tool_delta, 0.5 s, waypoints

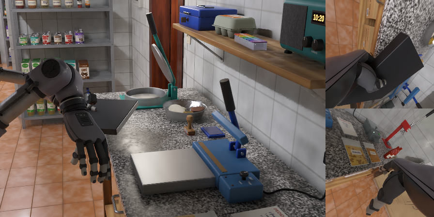R -175 435 853, -12 98 -13, 72 0 -69, 96, tips 15 -12 123, 26 105 124, 5 106 125, -16 106 122, -40 102 103. L -256 496 1427, 90 -7 -43, -14 -98 -13, 18, tips 15 -30 124, 22 -63 125, 5 -63 125, -12 -62 122, -31 -61 109. Base. Camera 598, 0 31 95, 100 -1 0

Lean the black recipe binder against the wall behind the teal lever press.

R500500500500500500500t500500500 L512523472487465519485t505463483i498522491m500511495r500504499l499503500 B500500500
